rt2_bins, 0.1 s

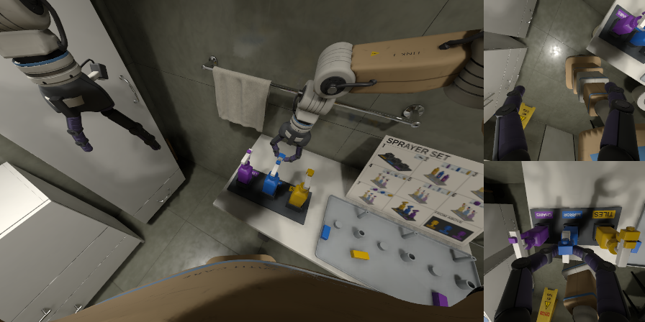R 447 -154 246, 7 14 -99, -53 -83 -15, 17, tips 0 -16 146, 0 18 146. L 343 257 426, 0 0 -100, 0 -100 0, 126, tips 0 75 146, 0 -74 147. Base. Camera 92 -1 687, 61 -2 -79, -3 -100 0

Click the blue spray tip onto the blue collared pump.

0 128 127 128 130 128 128 251 128 128 128 128 128 128 128 127 128 128 128 128 0 128 128 128 128 128 128 128 128 128
